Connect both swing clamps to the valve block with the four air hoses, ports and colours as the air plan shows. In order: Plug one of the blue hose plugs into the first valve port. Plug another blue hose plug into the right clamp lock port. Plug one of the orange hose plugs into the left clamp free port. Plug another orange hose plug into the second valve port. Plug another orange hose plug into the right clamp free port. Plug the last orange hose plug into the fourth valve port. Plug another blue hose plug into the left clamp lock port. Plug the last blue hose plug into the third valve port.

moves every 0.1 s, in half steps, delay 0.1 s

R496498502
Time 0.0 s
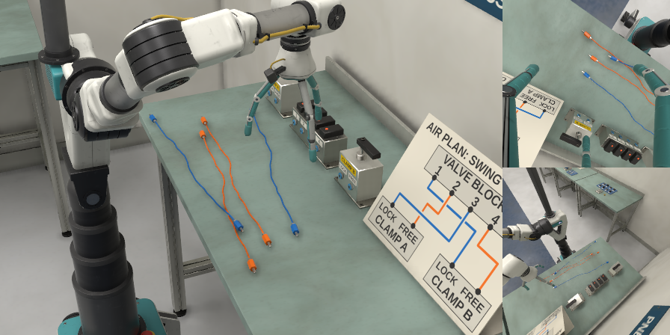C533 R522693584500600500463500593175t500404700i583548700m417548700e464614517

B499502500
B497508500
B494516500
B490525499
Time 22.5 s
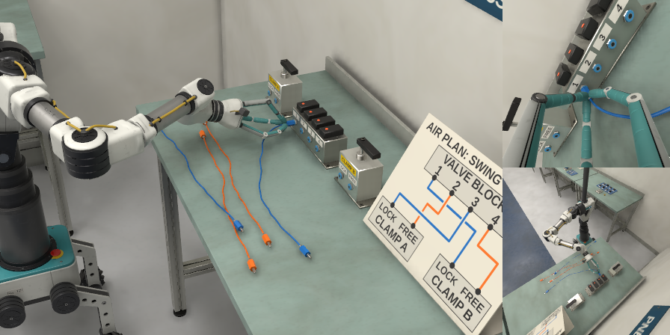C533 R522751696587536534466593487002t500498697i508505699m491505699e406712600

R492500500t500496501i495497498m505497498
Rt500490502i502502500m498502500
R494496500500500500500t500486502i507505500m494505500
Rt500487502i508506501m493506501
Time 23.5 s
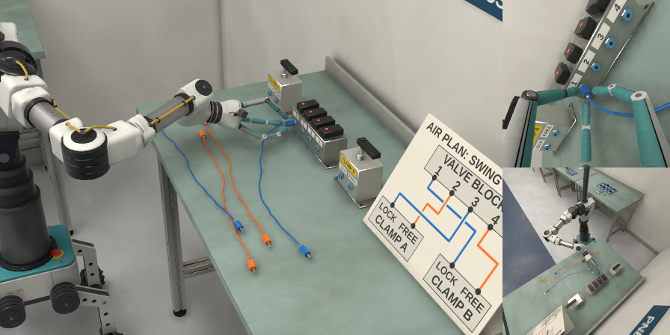C533 R521751696587536534467593487024t500482700i516509700m484509699e405712599

R489474491500502500500t500498500i502501500m498501500
R482452473500508500500
R476436439500522500500t500498500m499501500
R477440411498536502500
R483454387498548504500
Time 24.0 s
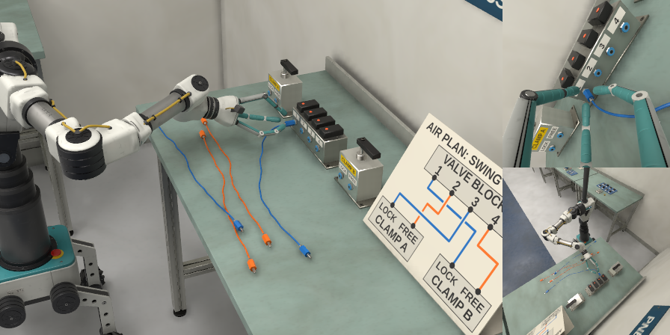C533 R519744689589536528466593490028t500480700i518511700m482510700e401710596

R488468376498556504500
R494482370500560504500
R496490370500560504500
R500496368500560504500
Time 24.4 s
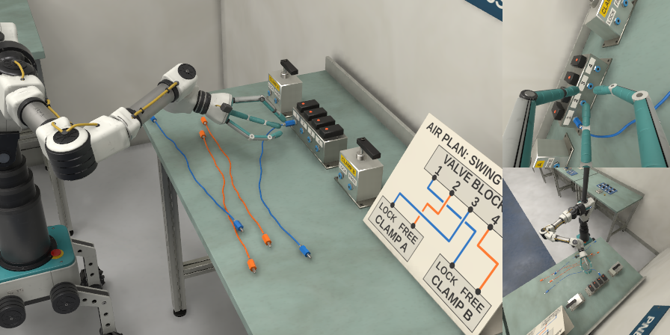C533 R518740667592538500462592501028t500480700i518511700m482510700e398708594

R502498366500560504500
R504500368500560504500e512498507
R504502368500560504500e517496511
R506506367500560504500
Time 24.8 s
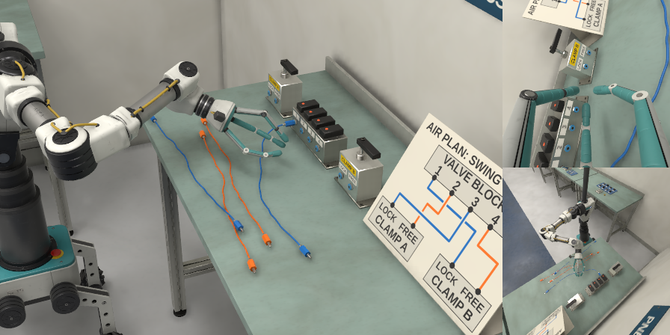C533 R519740642586541470462591514028t500480700i518511700m482510700e399708595

R506508365500560504500
R508512365502560504500
R510514365502558504500
R510516365502558502500
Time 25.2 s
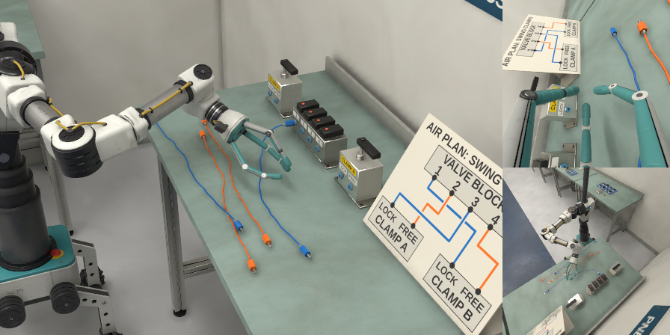C533 R519742617570543443467590528028t500480700i518511700m482510700e403709597

R512520365502556502500
R510524375502550502500
R511528387502542502500e532506526
R509532411500528502500
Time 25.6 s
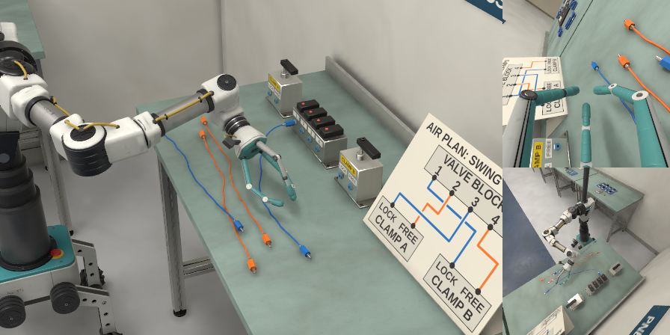C533 R521746594549545425476589538028t500480700i518511700m482510700e408710602

R506530434500518500500
R502520464
R499510484
hold
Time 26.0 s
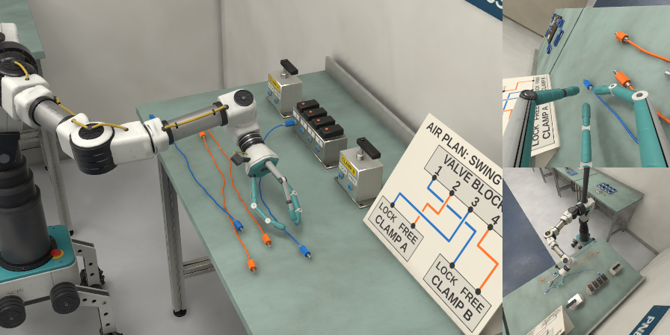C533 R522752583540546421479589541028t500480700i518511700m482510700e410711603

hold
hold
hold
R505500486
R514508469
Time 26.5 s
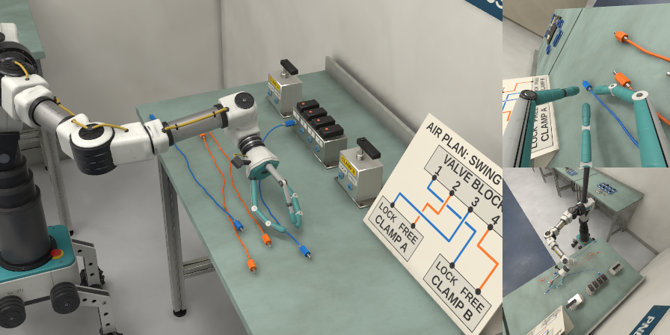C533 R522752583540546421480589541028t500480700i518511700m482510700e410711603

R521522455
R523534453
R520538461
R512534471
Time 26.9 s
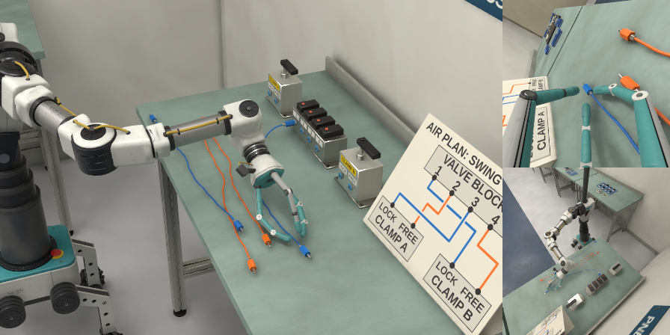C533 R526756575540546421479589541028t500480700i518511700m482510700e411712604

R505522486
hold
Ri501505501m499505501
Rt500503500i498504501m502503501
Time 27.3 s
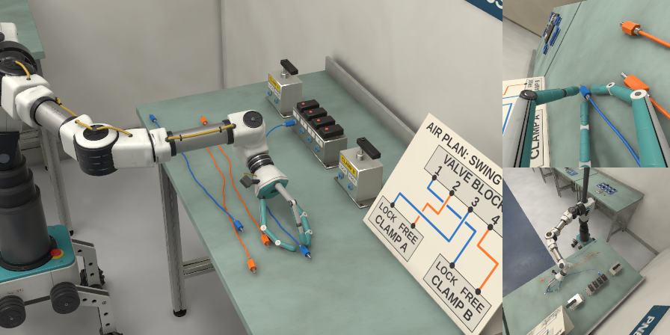C533 R527759573540545421480589541024t500480700i517505698m483505699e412713605

Rt500505500i496502501m504502501
Rt500505500
Rt500505500i496502501m505502501
Rt500505500i496502501m505502501
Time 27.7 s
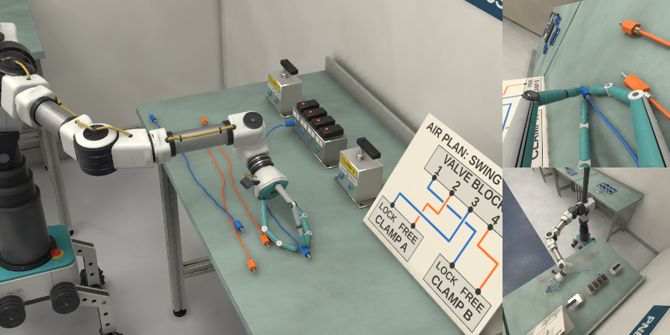C533 R527760573540546421480589541016t500485700i513503699m487503699e412713605

Rt500505500i495502501m505502501
Rt500505500i495502501m505501501
Rt500501499i498503500m502503500
Rt500505498i493500498m507500498
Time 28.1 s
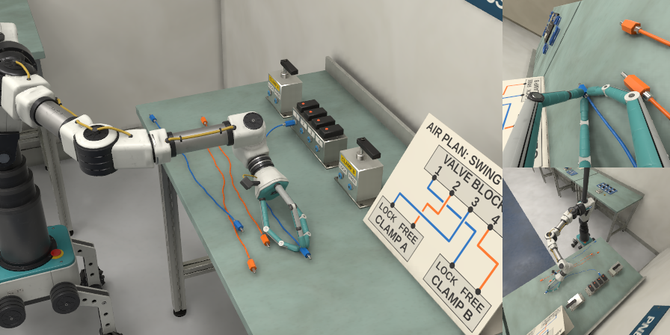C533 R527760573540545421480589541008t500489699i510502699m490502699e412713605

Rt500507497i491498496m510498496
Ri491499497
R496494500t500508497
R496486500i493499498
R498472500t500507498
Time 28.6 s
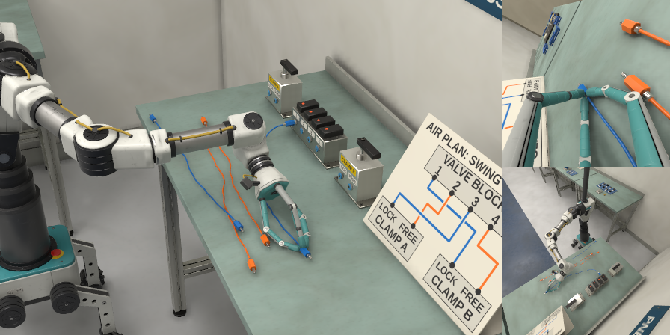C533 R527760572540546421480589541004t500492698i508502698m492502699e411713605

R496460502t500505499i493497498m508497497
R496446504
R496442504
R496456502
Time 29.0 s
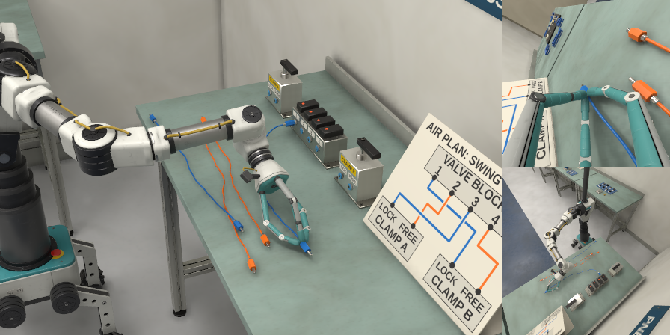C533 R527753573540546421480589541003t500495698i509503699m492502699e411711604

R498474500498500500500
hold
R498496502
hold
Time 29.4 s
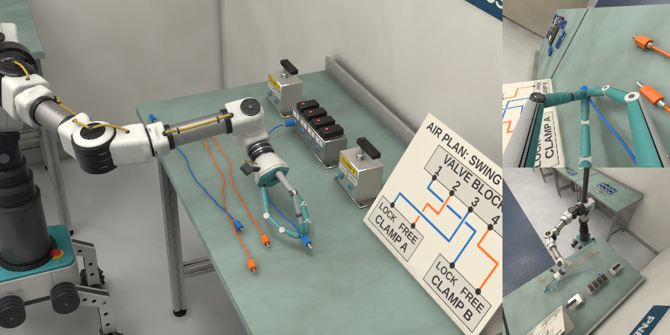C533 R527750572540545420479589540003t500495698i509503699m492502699e411711604

hold
hold
R497482514500488498500
R494468528498474498500
R491462549496454496500
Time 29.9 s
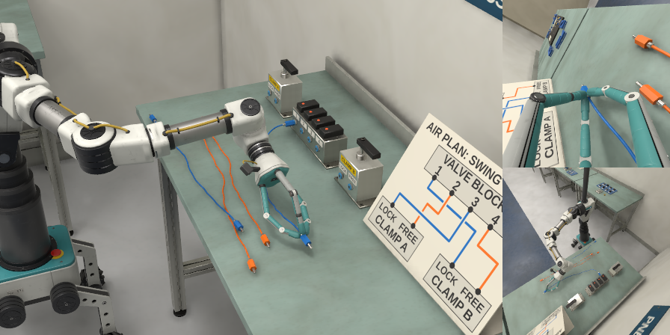C533 R528749574543545422478589540003t500495698i509503699m492502699e409710602

R490468563496436496500
R491480575496424496500
R491486581496418494500
R493492583496416494500
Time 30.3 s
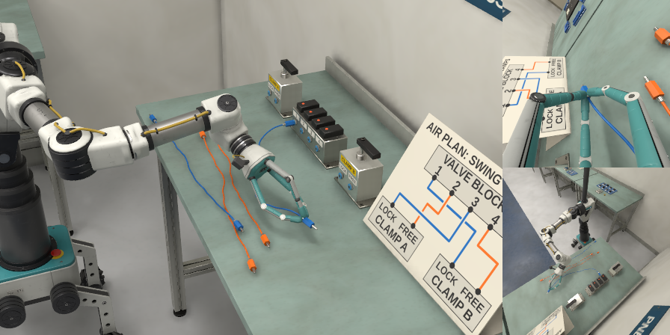C533 R528745585568542440468591527003t500495698i509502699m492502699e393708591

R497498584498414494500i492498497m508497497
R501502584500414494500
R503504582500418492500
R504502562500436492500
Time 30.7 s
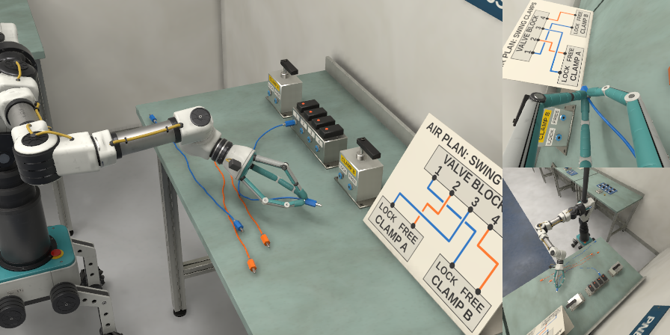C533 R529745601589539478462592509003t500495698i509503699m492503699e380704584

R505498542502456492500
R504498526502472496500
R503500520502478498500
R501502522500480498500
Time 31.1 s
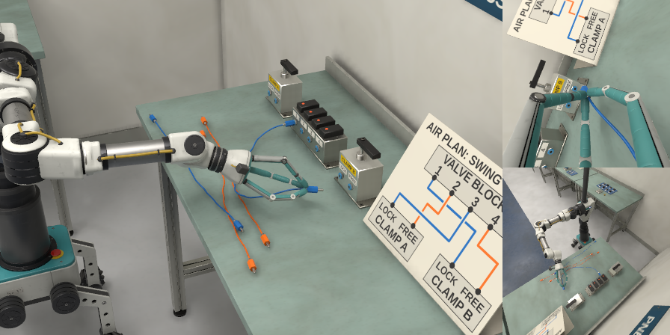C533 R531745610593537502463593499003t500495698i509503699m492503699e378704584

R501504524500482498500
R501502524500482496500
R500500530502482496500
R501498524502482496500
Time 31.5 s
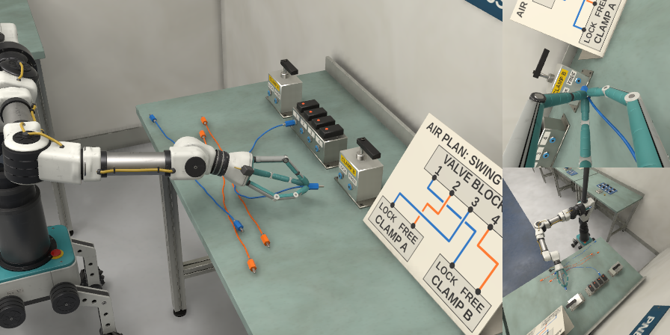C533 R531746614593536512464593496003t500495698i509503699m492503699e378704584

R503498524500484496500
R509500523500484496500
R514502527500484496500
R516502531500482496500
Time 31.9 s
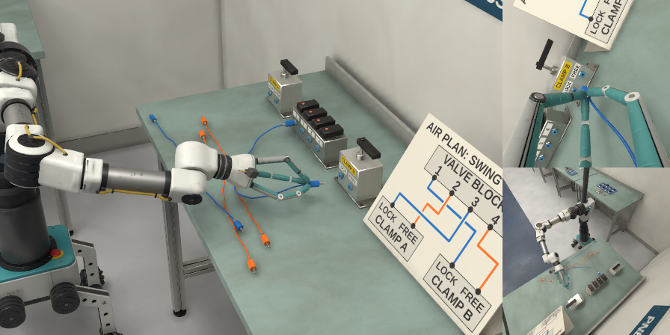C533 R533748617591535521466594493003t500495698i509503699m492503699e379708584

R516502531500482498500
R514500531500482496500
R512498525500486496500
R511496519
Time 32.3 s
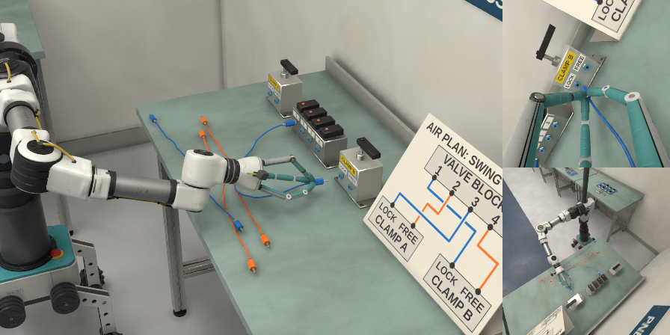C533 R536750622589534531468594489003t500495698i509503699m492503699e383711585

R509496511
R509498509500500500500
R510494505
R510494505
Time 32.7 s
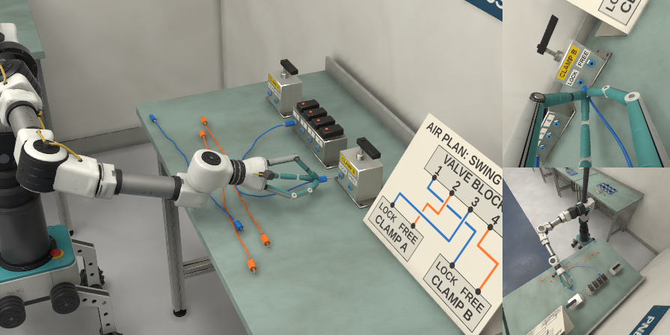C533 R538750625588533533469594489003t500495698i509503699m492503699e385710586

R510496505
R506502508500500500500
R504500508
hold
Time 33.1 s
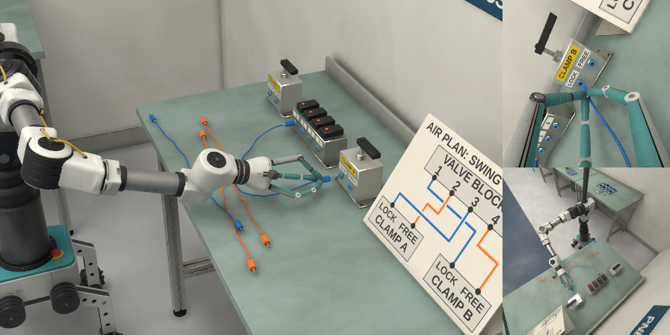C533 R541751626588534533469594489003t500495698i509503699m492503699e387709587

Rm509498497
hold
hold
R496496500
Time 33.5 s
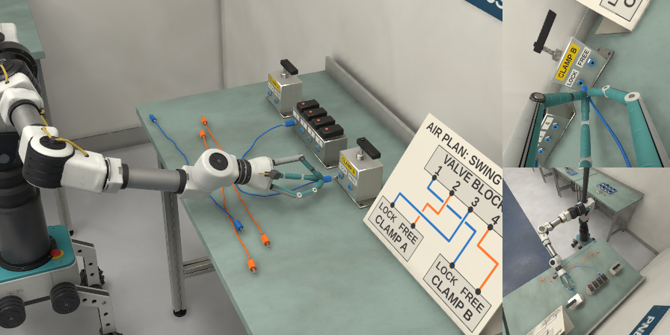C533 R541751626588534533468594489003t500495698i509503699m492503699e387709588

hold
R496488498500500498500
R492478498
R488470499
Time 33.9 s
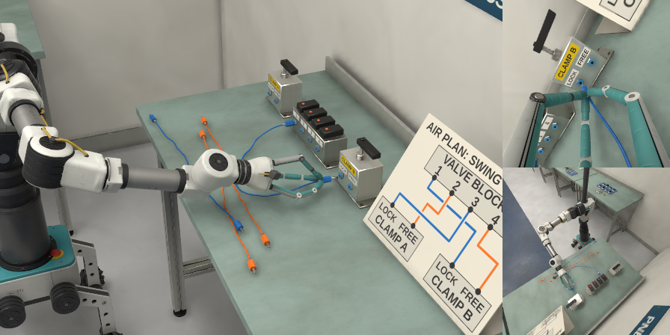C533 R541751626588533533469594489003t500495698i509503699m492503699e387710587

R486468499
R484468499e498500498
R480460497
R467454490
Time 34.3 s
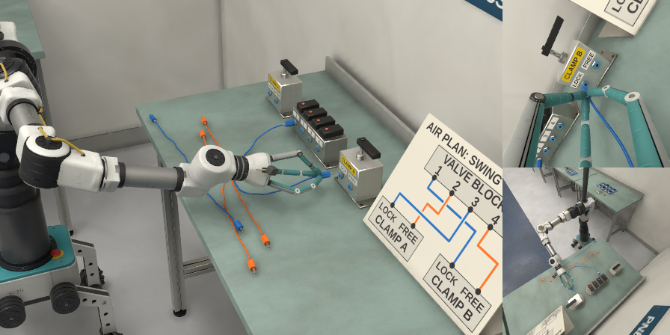C533 R540746626589532533471595489003t500495698i509503699m492503699e385709587

R457434487
R447426479m509497497
R453434483
R471454492
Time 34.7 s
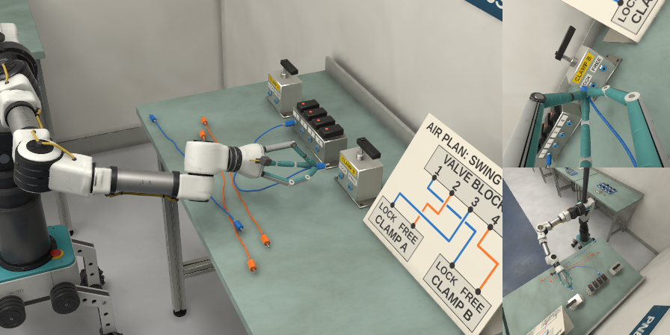C533 R534738623589532533470595489003t500495698i509503699m492503699e379710584

R484472499m508497497
hold
hold
hold
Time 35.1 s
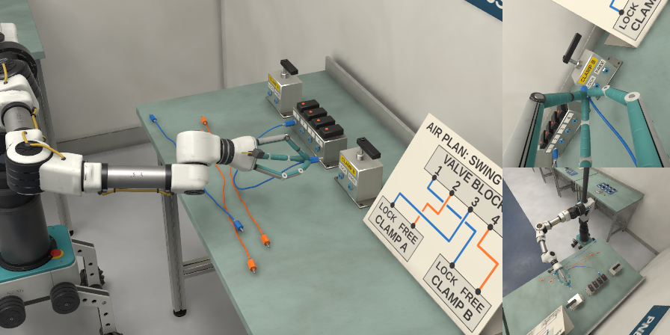C533 R532734622588533533469594488003t500495698i509503699m492503699e378710584

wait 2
R494492504
R494490504
hold
R494492504
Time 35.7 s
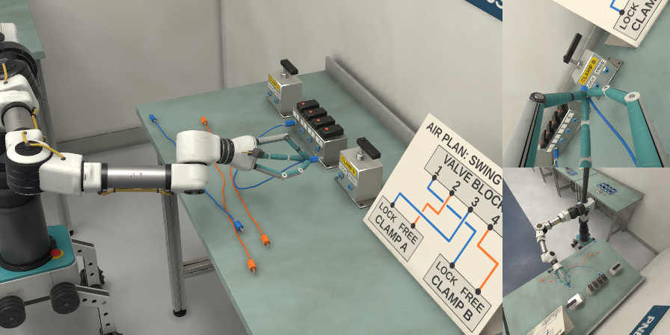C533 R531734622588533533469594489003t500495698i509503699m492503699e378710584

hold
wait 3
R496498502500498500500
R496504500500496502500
R498512496498492502500
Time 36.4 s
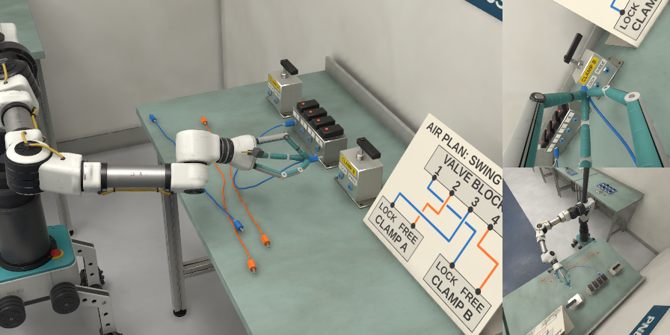C533 R531734622588533534469594488003t500495698i509503699m492503699e378710584

R496518492498488504500
R493524488498482504500
R487526485498472506500
R481520481496464506500
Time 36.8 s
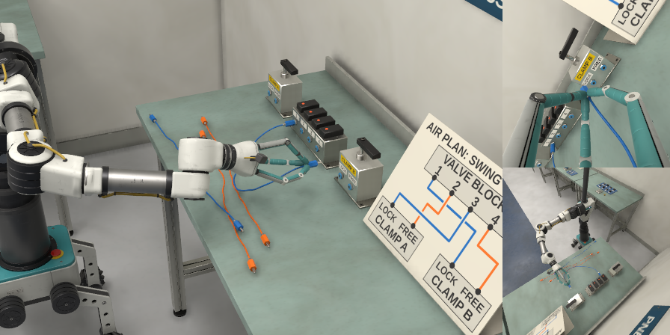C533 R531738621584535540468594485003t500495698i509503699m492503699e379711584

R473504480494458506500
R465484480494456504500
R457464483494454504500
R453450485496456506500
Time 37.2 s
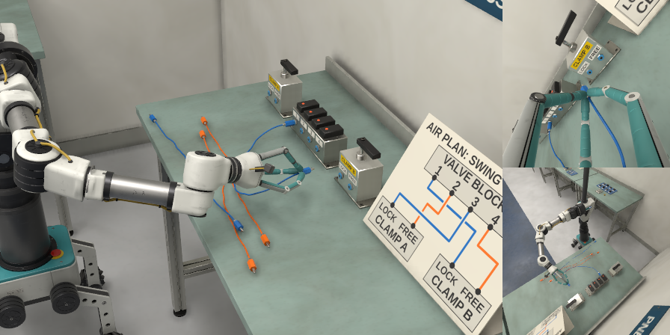C533 R526740619571539558469592475003t500495698i509503699m492503699e384709586

R451440487496458506500
R451434487494462504500
R453434489494466504500e550470525
R455436489496472504500
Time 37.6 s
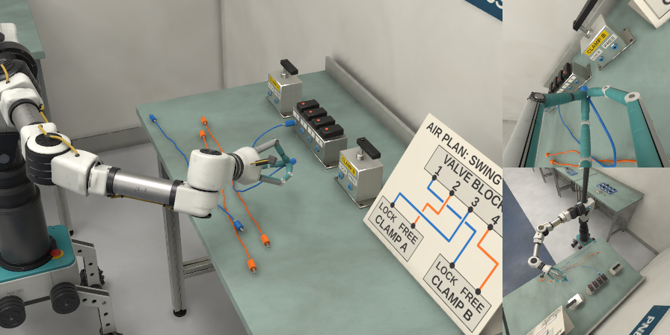C533 R518731617555543572474590466003t500495698i509503699m492503699e390706589

R461444492496476502500
R470458494496482502500e533474520
R480472499e527480514
Re519486509
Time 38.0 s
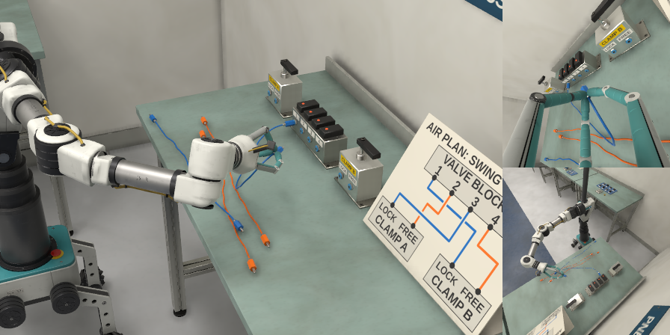C533 R512723615545545577478589461003t500495698i509503699m492503699e395702592

R490490503
hold
hold
hold
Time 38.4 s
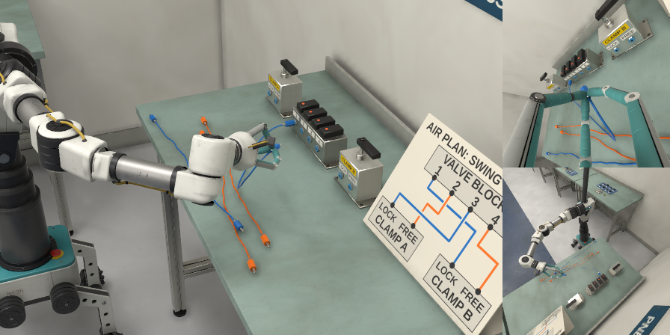C533 R511722615544546578478589460003t500495698i509503699m492503699e395701592

hold
hold
R494500502
hold
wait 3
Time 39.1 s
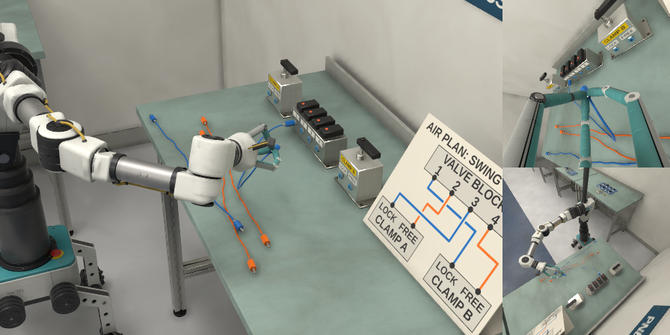C533 R511722615544546578478589460003t500495698i509503699m492503699e395701592

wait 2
Re516508507
Re517512509
hold
Re517520511
hold
Re517516511
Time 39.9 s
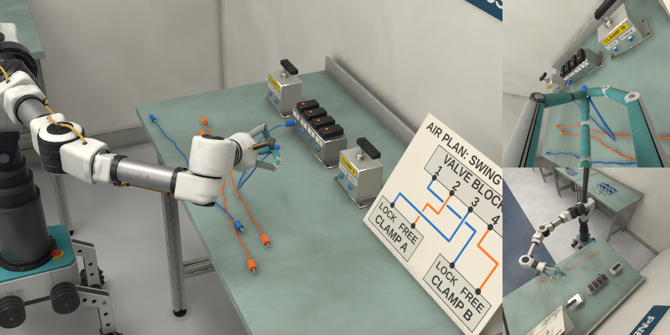C533 R511722615544546578478589460003t500495698i509503699m492503699e395704592

hold
Re519514511
hold
Re519518513
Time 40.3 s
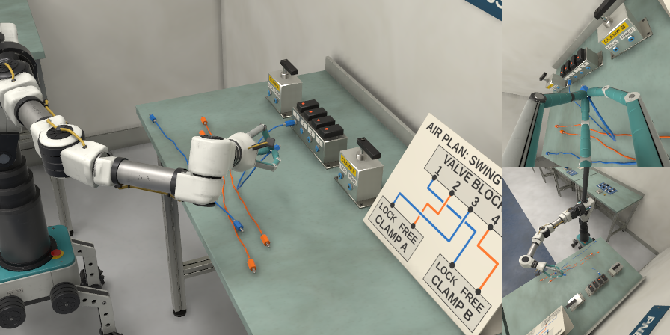C533 R511722615544546578478589460003t500495698i509503699m492503699e396706592

hold
Re521520513
hold
Re523522515
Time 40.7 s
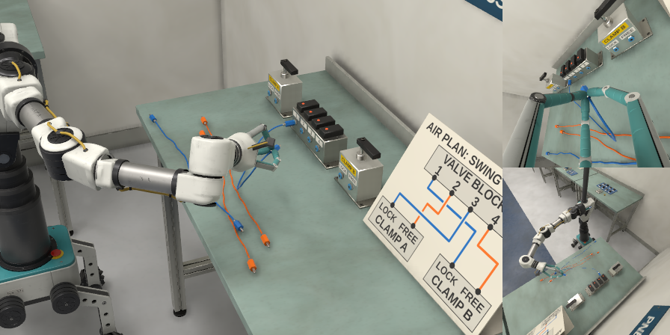C533 R511722615544546578478589460003t500495698i509503699m492503699e397708593

hold
Re525524517
R494498504
Re525526517
